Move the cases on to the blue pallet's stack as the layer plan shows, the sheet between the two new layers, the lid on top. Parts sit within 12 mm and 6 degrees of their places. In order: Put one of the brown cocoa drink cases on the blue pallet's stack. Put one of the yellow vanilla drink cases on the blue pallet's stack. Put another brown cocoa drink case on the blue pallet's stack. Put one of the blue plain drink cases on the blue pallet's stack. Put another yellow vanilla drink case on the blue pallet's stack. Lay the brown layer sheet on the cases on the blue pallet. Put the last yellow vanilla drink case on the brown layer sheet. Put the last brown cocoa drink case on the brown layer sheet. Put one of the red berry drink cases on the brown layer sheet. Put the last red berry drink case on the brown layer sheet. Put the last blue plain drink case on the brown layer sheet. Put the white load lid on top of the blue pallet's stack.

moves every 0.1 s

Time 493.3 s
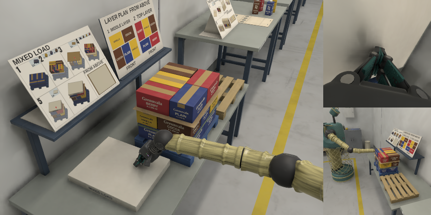C535 R472752495449581528429442539000e605690422

R531504486
R535503482e545513507
R534503480499499499500e544513504
R534503480e543511503
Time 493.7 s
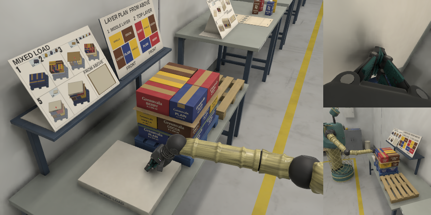C535 R486752488449581528429442539000e623696425

R536504481e543509502
R538504480e544508500
R537503480e542506499
R529504484e533504499
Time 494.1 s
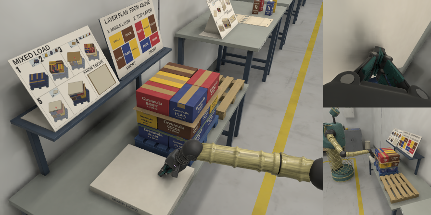C535 R501752479449581528429442539000e642699425

R519504489e521503499
R510504494
hold
R501504499
hold
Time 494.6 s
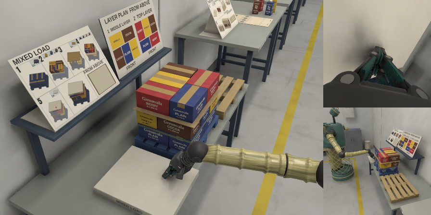C535 R504752477449581528428442539000e648700425

R501503499
R501496499
R503488498500500500500
R507482494502500504500
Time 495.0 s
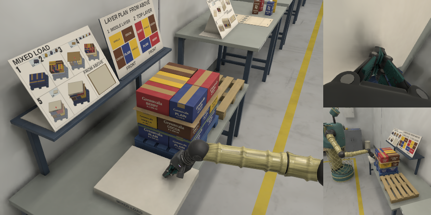C535 R505749477449581528429441539000e649699426

R512482488504500507500e528506494
R517485479506500511500e539514487
R521488473508500515500e548520481
R524489471509500517500e551523476
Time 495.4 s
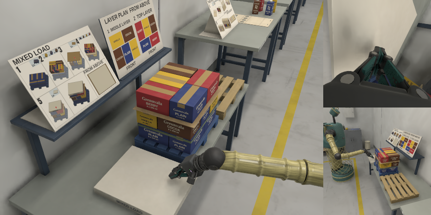C535 R513742467436568536441426532000e664703421

R525489471509500517500e549524471
R525492471509500517500e546526466
R524498472509499516500e542529461
R522507475509500516500e536531457
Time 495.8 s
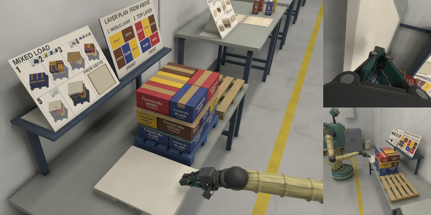C535 R523740456422546543459411522000e684714407

R519514479509500517500e529530456
R515522483509500517500e521533454
R511526486509500516500e511540447
R508529488508500515500e500547438
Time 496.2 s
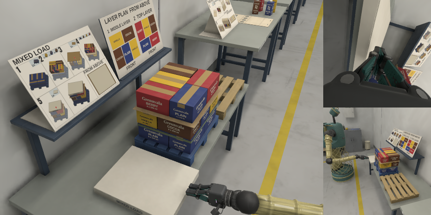C535 R529749449414522547481402510000e693727389

R508531490508500515500e491551428
R509530491507500513540
R509526492506500510540
R507517496504501508540
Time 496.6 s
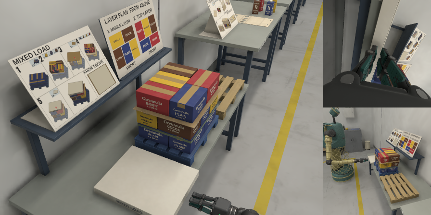C535 R533760446412503547498400501024e688745361

R504509498502501504540
R501503499501501501525
hold
hold
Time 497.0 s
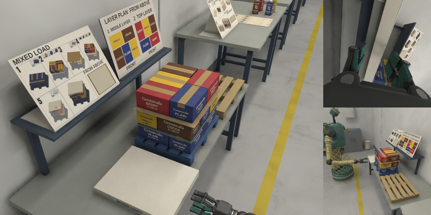C535 R533762445412500548500400500063e685750353

hold
hold
R495499503
R489499506
R484499509
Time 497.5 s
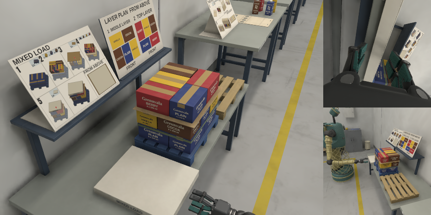C535 R531761447412500548500400500062e683750355

R483499509499500501500
R486500508
R490500506500500500500
R494499503
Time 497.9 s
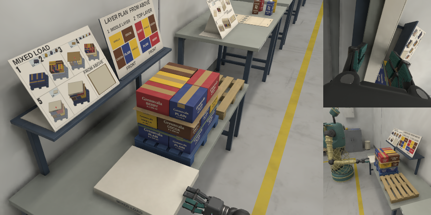C535 R525761450412499548501400500063e677750358

hold
R500500500
R500500500500500500460
hold
hold
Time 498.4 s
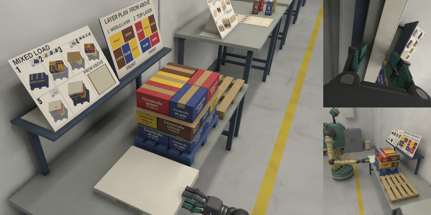C535 R525761450412500548501400500062e676750358

hold
hold
hold
hold
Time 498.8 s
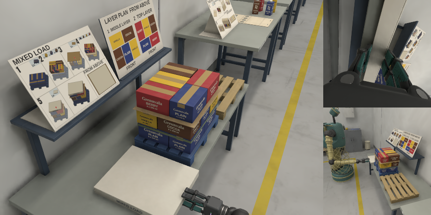C535 R525761450412499548501400500037e676751358

R500501500
hold
hold
hold
R500497499
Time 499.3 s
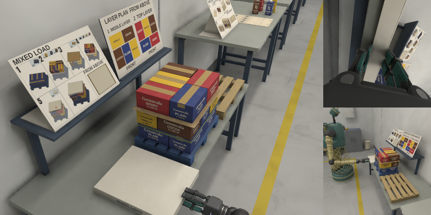C535 R525761451412499548501400500037e676751358

R499492499
R499488500
R500485500
R500485500
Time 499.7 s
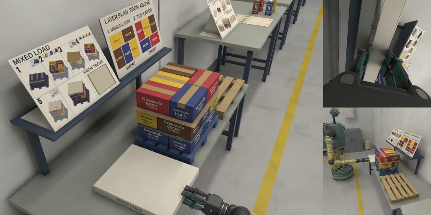C535 R525757450412500548500400501037e679748362

R500487500
R500492500501499501500
hold
hold
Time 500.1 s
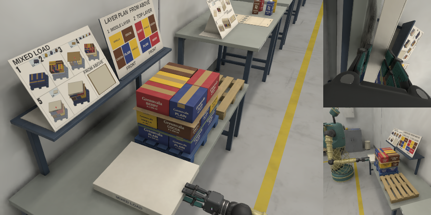C535 R525753451412500547500400500037e680747364

hold
hold
hold
R502496499
R504490498
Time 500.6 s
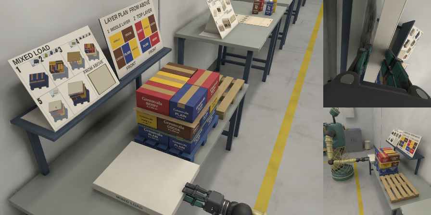C535 R525752450412500547500400500037e681747364

R507480496
R509470494
R513460491
R515453489
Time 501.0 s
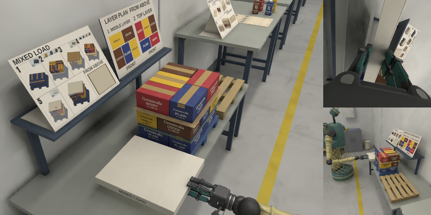C535 R530738447412500548500400500037e689741370

R517450489
R519449490
R520448491
R520448491e527471519
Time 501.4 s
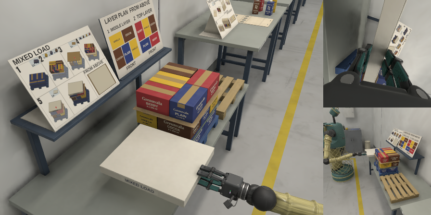C535 R539716443412500548500400500037e703729380

R519448491e525470518
R519449492e524469518
R519448491e526459525
R520446489e528447531
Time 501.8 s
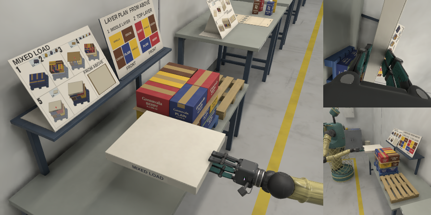C535 R547695439412500548500400500037e714713390

R520446488e528440530
R521447490e526439526
R519450493501500501500e521446519
R516453497501502501500e515458513
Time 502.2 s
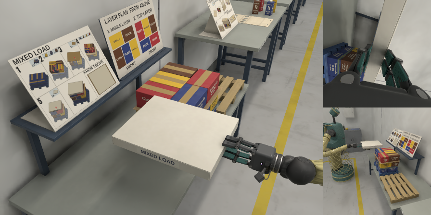C535 R556673435413500549500400500037e725687401

R510459504500504501500e505475510
R504466510500507500500e495488512
R498473520500511500500e482499516
R492478528500514500500e472508519
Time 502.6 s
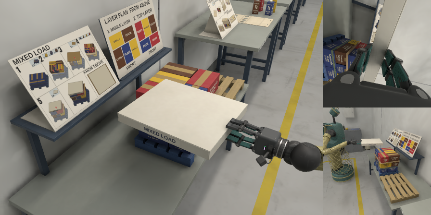C535 R558659441420501560499400501037e724679407

R486486536500516500500e461516521
R482493542500518500500e452523521
R481500546500519500500e447525519
R481502547500519500500e445524517
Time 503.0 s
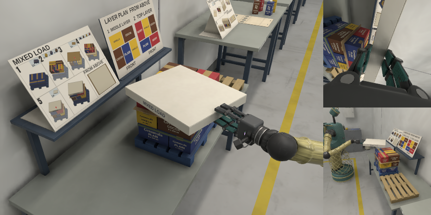C535 R551657460438502579499400502037e705687416

R480503546500519500500e443523515
R479503545500520500500
R477503542500520500500
R475502539500519500500e436511512
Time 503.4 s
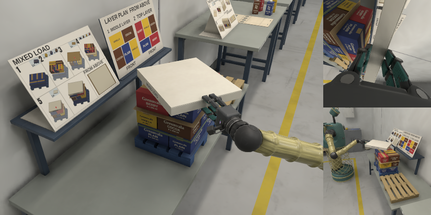C535 R542657479464503593499400503037e680694423

R473501537499519500500e433509510
R471502536499519500500e431505508
R468501534500519500500e429500506
R466499533500519500500e428494505
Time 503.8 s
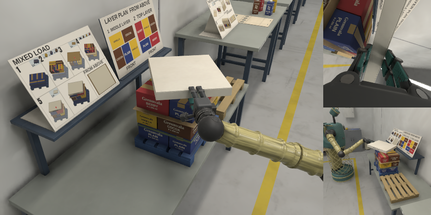C535 R530658494492505600500400505037e651696427

R465499531499519500500e427490502
R463500531499519500500e425486499
R462501529500519500500e425481496
R462500528500518500500e424476493
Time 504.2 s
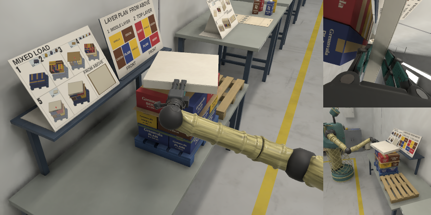C535 R517658506518506598502400506037e619689427

R463499526499517500500e425472489
R466501523499516501500
R472505519500513501500
R479510515500509500500
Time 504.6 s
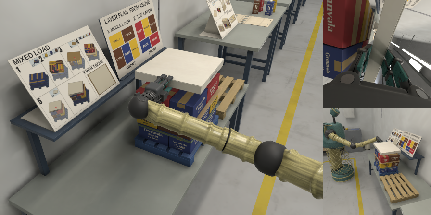C535 R502658518544508589505400506037e588676422

R487515510500505499500
R493518505500502500500
R496517503
R498512502
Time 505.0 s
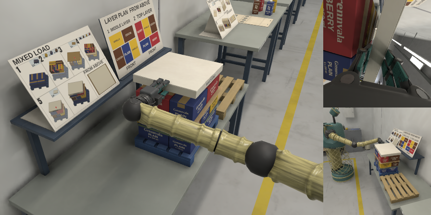C535 R499665521547508588505400507037e580673418

R499506500
hold
hold
R500500500501500499500
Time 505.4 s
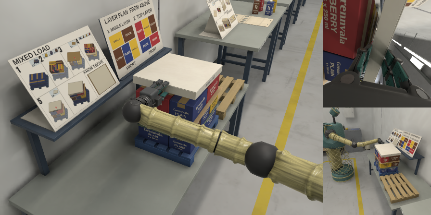C535 R499666520547508588505400507037e580673418

hold
hold
R500503499500501499500
R500507499500501498500
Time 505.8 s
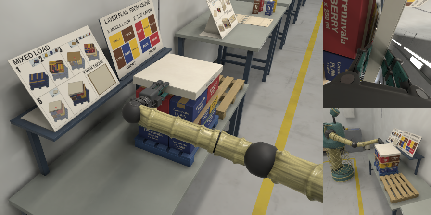C535 R499667520548508587504400507037e579673418

R499510498
R498510497
R498510496501500499500
R498511497e498508495
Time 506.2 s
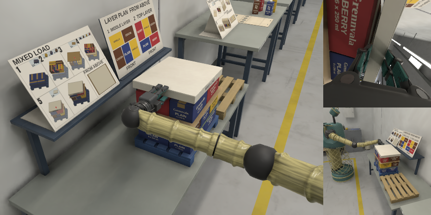C535 R498672519548507588503400506037e578675417

R499512498502500499500
R500513499502500499500
R500513499502500499500
R500513499502500499500
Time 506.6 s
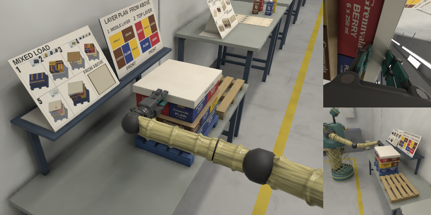C535 R498678519548504588502400504037e578678415

R499512499503500499500
R500511499503500498500
R500510498502500498500
R500510499502500499500
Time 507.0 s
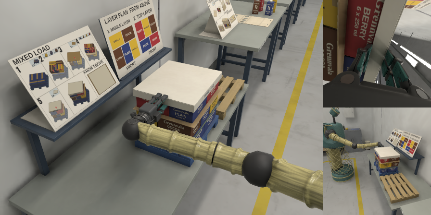C535 R498683518548501588499400501037e577680414

R500508499502500499500
R500507499502500499500
R500504499
hold
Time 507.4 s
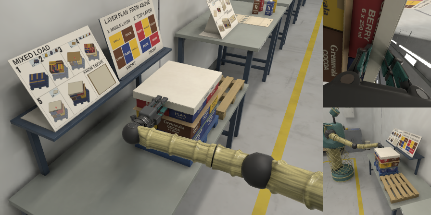C535 R498685518548498588499400499037e577681413

hold
R499501500500500499524
hold
hold
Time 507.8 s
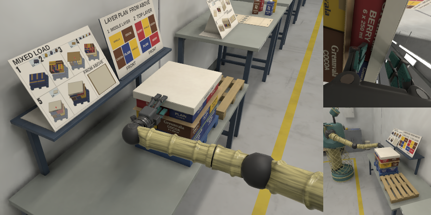C535 R497686518548498588499400499061e577681413

hold
R499498497
R496499492
R492500485
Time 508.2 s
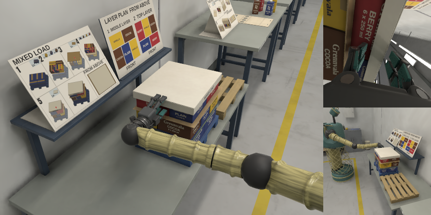C535 R496685516548498588499400499061e577681413

R486500477e493507491
R482500471
R480501466
R482501468500500500540
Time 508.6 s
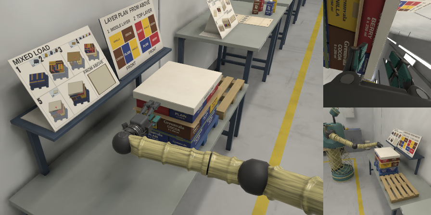C535 R488686503548498588499400499061e573683409

R488500477500500500540
R494499488500501500540
R498499496500501500539
hold
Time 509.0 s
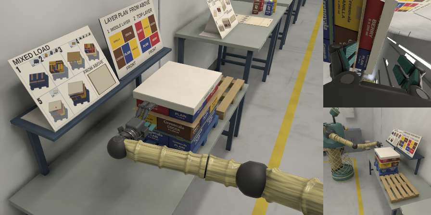C535 R486685499548498588499400499101e571684407

R500500500
hold
hold
hold
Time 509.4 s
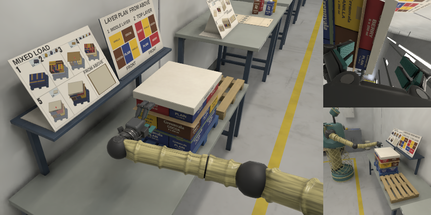C535 R486686499548498587499400499112e571684407

hold
hold
hold
hold
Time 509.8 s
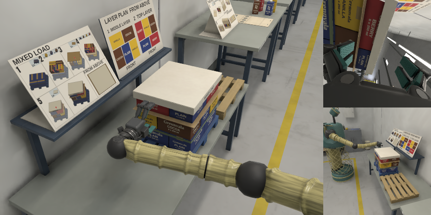C535 R486686499548498587499400499112e571684407

hold
hold
hold
hold
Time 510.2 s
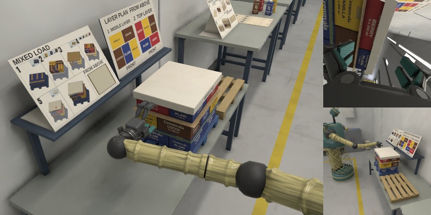C535 R486686499548498587499400499112e571684407

done
